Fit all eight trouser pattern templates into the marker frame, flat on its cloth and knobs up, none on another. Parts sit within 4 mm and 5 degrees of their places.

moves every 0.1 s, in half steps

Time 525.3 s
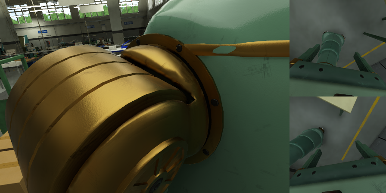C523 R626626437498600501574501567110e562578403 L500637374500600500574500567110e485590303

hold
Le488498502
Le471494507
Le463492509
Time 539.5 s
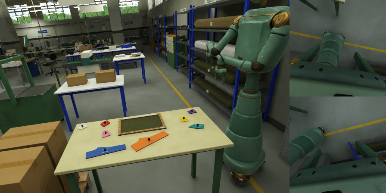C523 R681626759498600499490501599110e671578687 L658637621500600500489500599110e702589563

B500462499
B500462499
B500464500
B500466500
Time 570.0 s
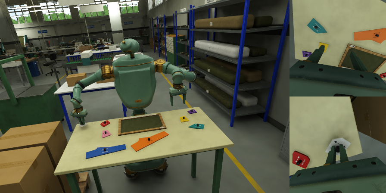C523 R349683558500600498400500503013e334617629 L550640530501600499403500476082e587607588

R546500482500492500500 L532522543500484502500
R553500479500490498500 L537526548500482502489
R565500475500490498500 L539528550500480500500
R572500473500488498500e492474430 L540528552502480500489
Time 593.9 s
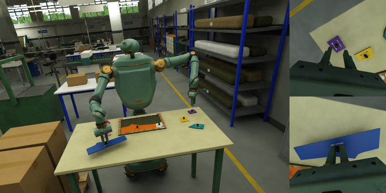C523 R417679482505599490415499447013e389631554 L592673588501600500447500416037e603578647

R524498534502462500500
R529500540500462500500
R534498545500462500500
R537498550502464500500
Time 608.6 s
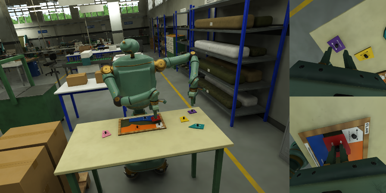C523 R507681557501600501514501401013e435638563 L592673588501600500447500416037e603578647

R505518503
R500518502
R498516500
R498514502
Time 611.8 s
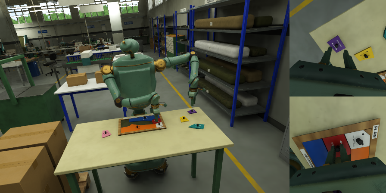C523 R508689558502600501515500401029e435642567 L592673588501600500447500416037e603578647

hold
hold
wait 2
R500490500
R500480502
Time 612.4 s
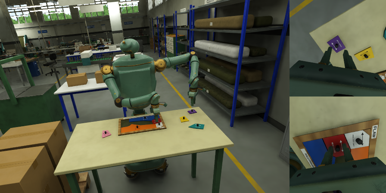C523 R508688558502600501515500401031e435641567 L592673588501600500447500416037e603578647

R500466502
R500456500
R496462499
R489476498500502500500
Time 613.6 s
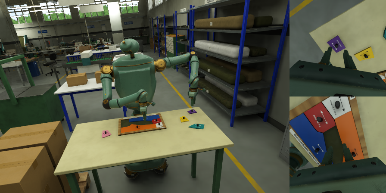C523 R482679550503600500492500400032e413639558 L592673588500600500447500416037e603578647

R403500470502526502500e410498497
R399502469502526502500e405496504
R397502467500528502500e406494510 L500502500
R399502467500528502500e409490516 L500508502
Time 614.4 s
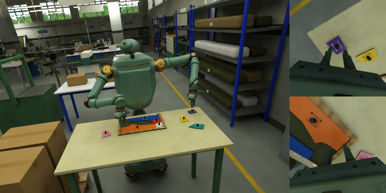C523 R438679536503600499452501412034e374635564 L592678589500600500446500416034e604580646

R402500472500526502500e431480534 L497528505
R402502474500526500500e436478538 L499528504
R402502472500526500500e441478537 L501528504
R406500472500526502500 L499526504
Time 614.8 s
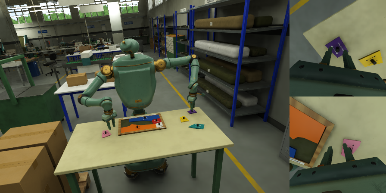C523 R416680529502600499436501423034e359631572 L591685589500600500446500416034e604584644

R412500475500524502500 L498522502
R417502478500522500500 L496520501
R429502480500518500500 L496514503
R444500481500516500500 L498510502
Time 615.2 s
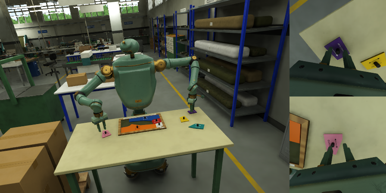C523 R399680524502600499424501434034e351626578 L591689590501600500447500415034e604587643

R457500485500512500500 L500508502
R465500488500510500500 L500506500
R476500492
R485498495500504502500 L500500500
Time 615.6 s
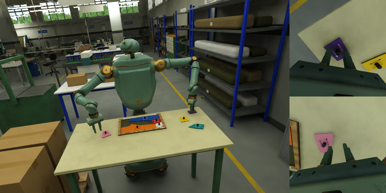C523 R392680522502600500420501439034e348624579 L591690590501600500446500416034e605588643

R493498497
hold
L500500502
hold
L500500500500500500466
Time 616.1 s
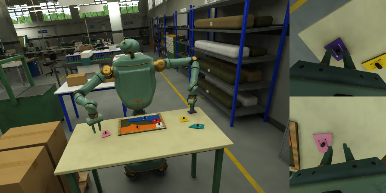C523 R392680521501600500420501440034e348623579 L591690590501600500447500416034e605588643

hold
hold
hold
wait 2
L498490500500502500500
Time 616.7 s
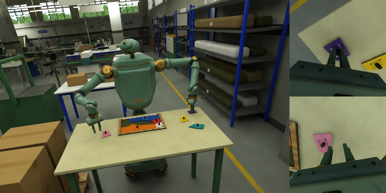C523 R392680521501600500420501440034e348623579 L591690590500600500446500416013e605588643

L498478500500504500500
L498462502500512500500
L499452504500522500500
L494458499500530500500
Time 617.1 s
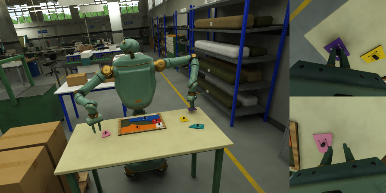C523 R392680521501600499420501440034e348623579 L590681590501600499436500423013e604582645

L486472492500536500500
L478486488502538500500
L469496485502538500500
L462500482500538500500
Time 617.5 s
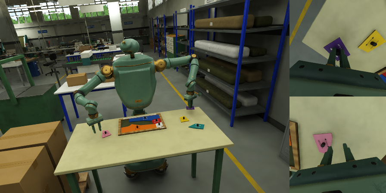C523 R392680521501600500420501440034e348623579 L585679587501600500417501444013e604583644

L456500479500538500500
L447498477500538500500
L439498474500538500500
L428500474500538500500
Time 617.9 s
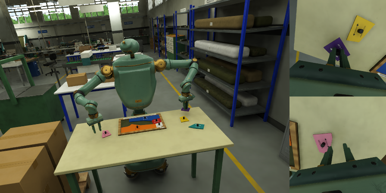C523 R392680521501600500420501440034e348623579 L572679581501600500404501471013e605592639

L422502471500538500500
L414502470500538502500
L407500469498536502500
L405498470498538500500e472574430
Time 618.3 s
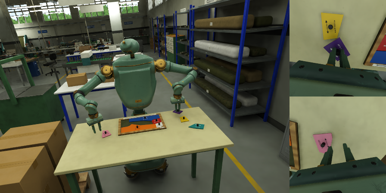C523 R392680521501600500420501440034e348623579 L553679574500600499400500500013e602609629

L404500472500538500500
L402498474500538500500
L405498478500538500500
L405498480500538500500
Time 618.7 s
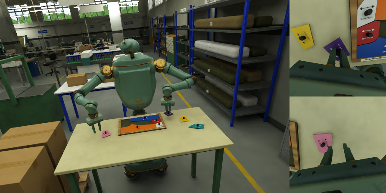C523 R392680521501600500420501440034e348623579 L532679568500600500404500529013e593624611

L403500480500538500500
L400500485500538502500
L399500489498538502500
L401500493498538500500e422530436
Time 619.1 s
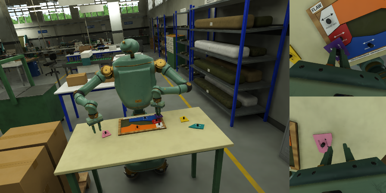C523 R392680521501600500420501440034e348623579 L510679564500600499417500556013e578632594

L401498493500538500500e416526439
L400498495500536502500e413520444
L400498495500536502500e412516450
L402500497498538500500e410514459
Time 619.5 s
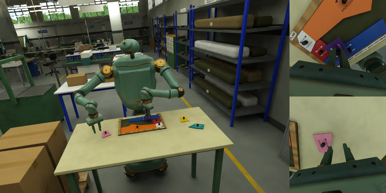C523 R392680521501600500420501440034e348624579 L487679563500600500436500577013e559636581

L403500501498538502500e409510467
L403498505498538502500e408510475
L404498507500538502500e408508484
L408498508500538502500e411508489
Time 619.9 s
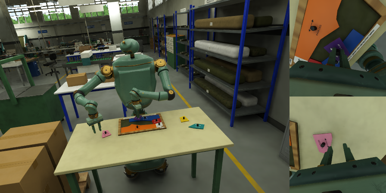C523 R392680521501600500420501440034e348623579 L465679564500600500461500592013e539638575

L416498509498538502500e418508496
L424500509498538502500e425506503
L433500510500538502500e430504508
L441500508500538502500e439504511
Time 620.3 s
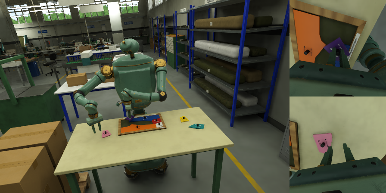C523 R392680521501600500420501440034e348623579 L449679565499600500490500600013e522639574

L448500507498536500500e449504511
L459500507498536500500e457504512
L467500508500538502500
L475506506500538502500
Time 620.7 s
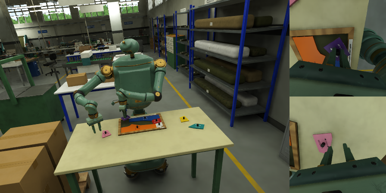C523 R392680521501600500420501440034e348623579 L440679567499600500519500598013e512640576

L481512505500538500500
L489516504500538500500
L496518503500538502500
L500518500498536502500
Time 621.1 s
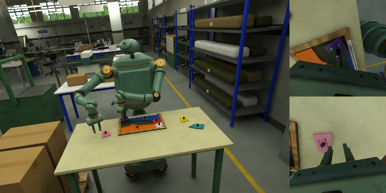C523 R392680521501600500420501440034e348623579 L438683568499600501547500588013e509642579

L502514500498534500500e498512513
L502510500500528500500
L500504500500518500500
L500500500
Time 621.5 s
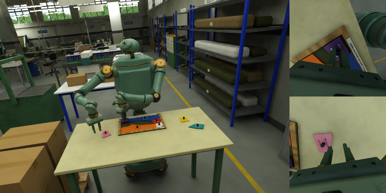C523 R392680521501600500420501440034e348623579 L438685568499600501562500579013e509643581

L500498500500502500500
hold
hold
L500502500
L500504500
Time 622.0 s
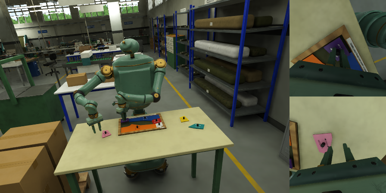C523 R392680521501600500420501440034e348623579 L438685567499600501562500579013e509643581

L500504502
L500506502500502498500
L500506502
L500504502
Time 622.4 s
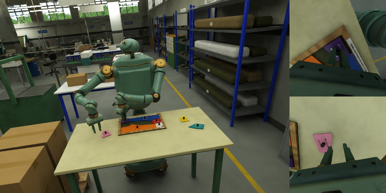C523 R392680521501600500420501440034e348623579 L438687568500600501563500578013e508644581

L500502502
hold
L500500502
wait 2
L501502504
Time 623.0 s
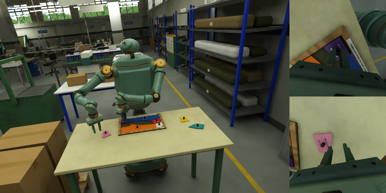C523 R392680521501600500420501440034e348623579 L438687568500600501563500578013e508644582

L499504506498498502500
L501506504
L502506502
L501506504
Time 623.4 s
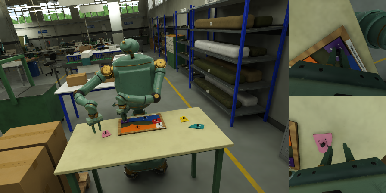C523 R392680521501600500420501440034e348623579 L438689569499600500562501578013e509645582

L499504508
L499502508
L499502504
hold
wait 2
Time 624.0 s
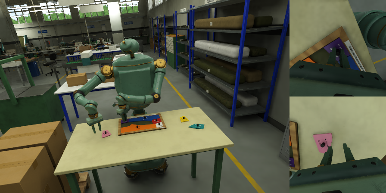C523 R392680521501600500420501440034e348623579 L438689570499600500562501579013e509645583

L498502502500500500518
hold
hold
L500500502
hold
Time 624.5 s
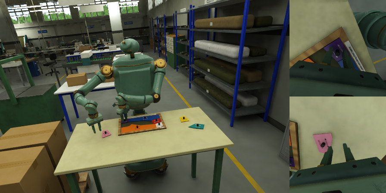C523 R392680521501600500420501440034e348623579 L437689570499600500562501579030e509645583

hold
L500492502
L500482502
L500470498
L502460498500496500500
